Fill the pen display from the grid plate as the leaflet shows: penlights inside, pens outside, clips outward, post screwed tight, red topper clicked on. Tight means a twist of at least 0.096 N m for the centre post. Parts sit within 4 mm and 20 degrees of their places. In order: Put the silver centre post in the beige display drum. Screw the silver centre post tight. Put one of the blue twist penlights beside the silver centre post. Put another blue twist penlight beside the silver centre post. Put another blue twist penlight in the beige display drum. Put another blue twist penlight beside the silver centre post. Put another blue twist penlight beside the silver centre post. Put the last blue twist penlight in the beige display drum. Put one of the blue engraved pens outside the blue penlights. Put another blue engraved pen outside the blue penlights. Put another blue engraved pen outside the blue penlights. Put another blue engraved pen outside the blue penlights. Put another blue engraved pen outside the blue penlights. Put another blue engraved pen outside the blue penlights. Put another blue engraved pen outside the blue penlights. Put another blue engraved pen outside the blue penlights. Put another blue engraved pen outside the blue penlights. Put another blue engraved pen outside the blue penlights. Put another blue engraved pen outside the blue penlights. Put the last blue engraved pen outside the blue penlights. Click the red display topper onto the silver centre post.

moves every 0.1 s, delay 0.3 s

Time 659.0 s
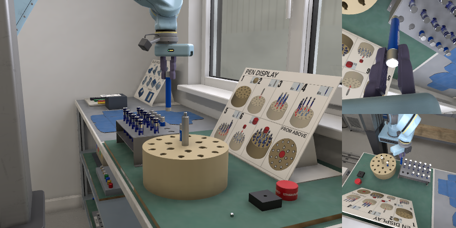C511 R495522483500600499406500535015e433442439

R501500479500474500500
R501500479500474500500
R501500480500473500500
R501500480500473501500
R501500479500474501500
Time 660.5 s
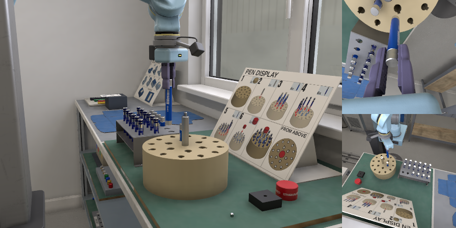C511 R496526450499600499454499411015e434434416

hold
hold
hold
R500501500
R500503500501499500500
R499505500
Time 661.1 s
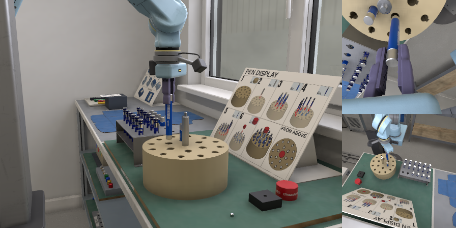C511 R497534449500600499460499408015e438436418

R500505500
R500505500
R500504499
R500504499
R500503500
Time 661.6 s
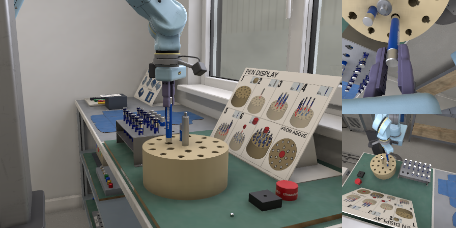C511 R497536449500600500461500408015e438436418

R500503500
R500504500
R500505500
R500506500
R500506500
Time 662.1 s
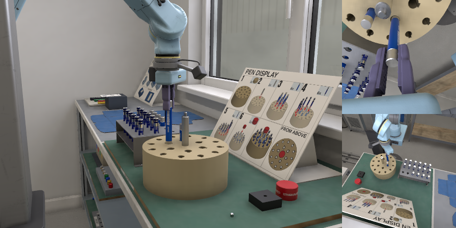C511 R497538449500600500461500408015e439437418

R500506500
R500505500
R500505500
R500506500
R500506500
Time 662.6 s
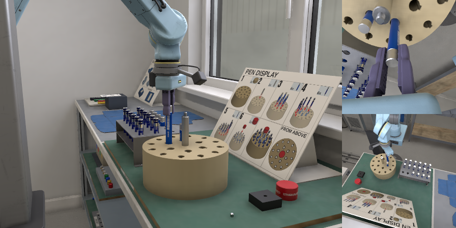C511 R497541449500600500461500408015e441438419

R500505500
R500505500
R500506500
R500506500
R500505500
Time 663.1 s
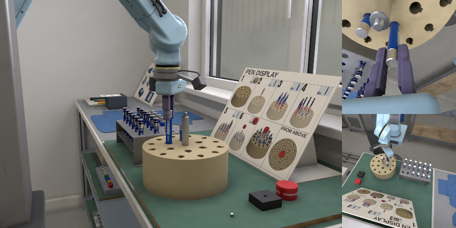C511 R497544449500600500461500408015e442439420

R500505500
R499505500
R499506500
R500506500
R500506500
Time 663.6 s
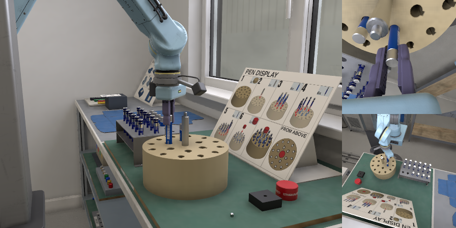C511 R497547449500600500461500408015e444440421

R500505500
R500505500
R500506500
R500506500
R500505500
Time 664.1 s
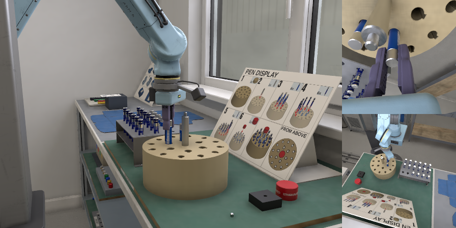C511 R496550449500600500461500408015e446441422

R500504500
R500504500
R500503500
R500502500
R500502500
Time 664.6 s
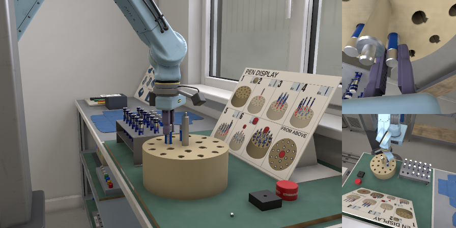C511 R496553449500600500461500408015e447442423

R500502500
R501502500
R500500500
hold
hold
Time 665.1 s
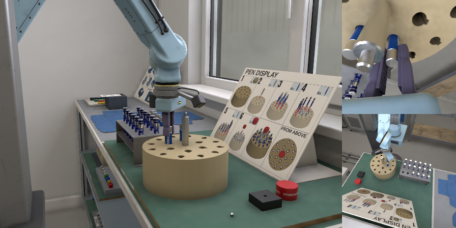C511 R496554449500600500461500408015e448443423

hold
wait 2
R500500500500500500514
R500500500500500500509
hold
hold
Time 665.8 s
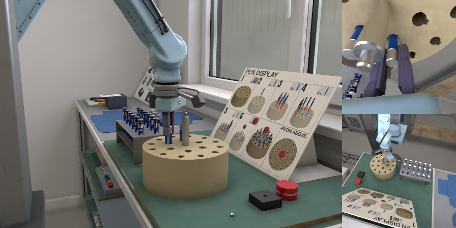C511 R496554449500600500461500408015e448443423

R500500499
R500499498
hold
hold
hold
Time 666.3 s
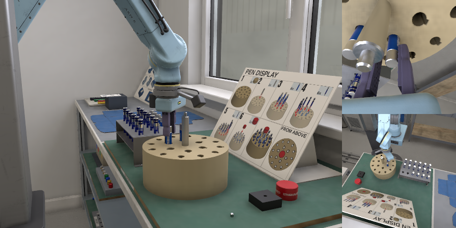C511 R496554449500600500461500408024e448443423

R500493500
R499485501
R499475505500502499500
R498472512500504500500
R497481524500509500500
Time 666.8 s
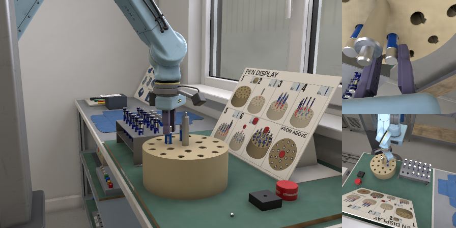C511 R496552448500600500461500408024e447442422

R496494534500513500500
R495500539500514500500
R494501539500515500500
R494501539500515500500
R495501539500515500500
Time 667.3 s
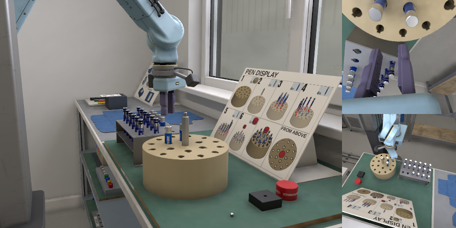C511 R495543460500600500447500415024e441440425

R496501540500515500500
R496501539500514500500
R496501539500514500500
R496501538501515500500
R495502539501515500500
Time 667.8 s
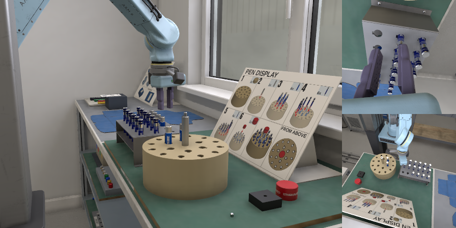C511 R492543482500600500425500434024e440445438

R495503537500514500500
R496510533500513500500
R497519527500510500500
R498521516500506500500
R499517506
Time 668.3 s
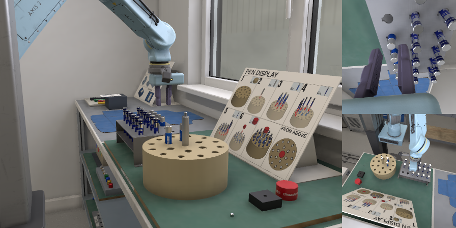C511 R490544503500600500410500457024e439453451

R500508501
hold
hold
hold
R500507500
